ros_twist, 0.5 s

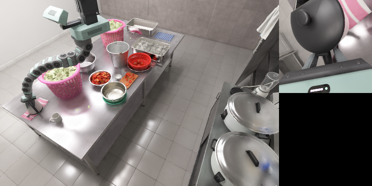R 801 -183 930, 32 -4 -95, -95 -4 -32, 52. Base. Camera 588 1340 2255, -44 -50 -74, -75 66 0

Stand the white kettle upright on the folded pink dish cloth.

twist: {linear: {x: -0.025, y: 0.021, z: 0.134}, angular: {x: 0.00, y: 0.00, z: 0.00}}
gripper: {position: 0.052}
cmd_vel: {linear: {x: 0.000, y: 0.000}, angular: {z: 0.000}}
